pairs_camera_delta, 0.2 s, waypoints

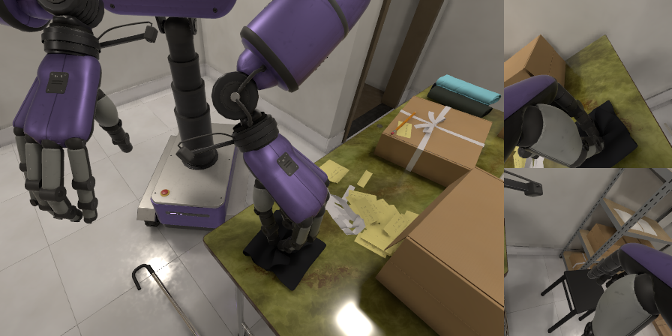R -315 15 604, -1 71 71, -9 70 -71, 168, tips 26 -19 216, 37 182 218, 7 183 219, -22 184 213, -49 181 180. L 67 160 640, -1 71 70, -79 -44 43, 0, tips 37 -71 217, 36 -94 217, 10 -76 130, -17 -71 117, -37 -68 105. Camera 1355, 1 -71 -71

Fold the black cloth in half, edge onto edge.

R: position x=+1 y=+0 z=+0 thumb thumb_x=+0 thumb_y=+0 thumb_z=+0 index index_x=+0 index_y=+0 index_z=+0 | L: position x=+2 y=-3 z=-3 rotation rx=+0.4 ry=+0.1 rz=+0.2 thumb thumb_x=+0 thumb_y=-3 thumb_z=-1 index index_x=-1 index_y=+7 index_z=-3 middle middle_x=+0 middle_y=+0 middle_z=+0 ring ring_x=+0 ring_y=+0 ring_z=+0 little little_x=+0 little_y=+0 little_z=+0
